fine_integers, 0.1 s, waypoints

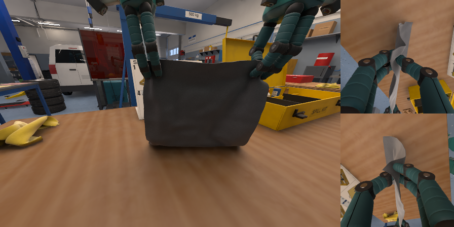R 454 -187 1071, 5 14 -99, -100 1 -5, 0, tips 0 -6 145, 12 1 146, -12 2 147. L 456 38 1072, 5 -14 -99, 100 1 5, 0, tips 0 6 146, 12 -4 147, -12 -5 148. Base. Head 0 22. Camera 201 0 1077, 93 0 -38, 0 -100 0
45392,-18694,107053,-21164,21361,961,0,0,-647,14535,1151,63,14588,-1151,245,14681,45618,3808,107227,21236,21284,-1004,0,0,572,14638,1151,-367,14717,-1151,-453,14759,0,0,0,23,3843

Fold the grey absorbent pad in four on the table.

43916,-18790,105359,-21095,21219,704,0,0,915,13705,1152,-1090,14025,-1151,-1068,13981,44098,3815,105557,21105,21200,-770,0,0,-1324,13625,1151,1029,14032,-1151,1037,14039,-2,-1,-4,38,3815
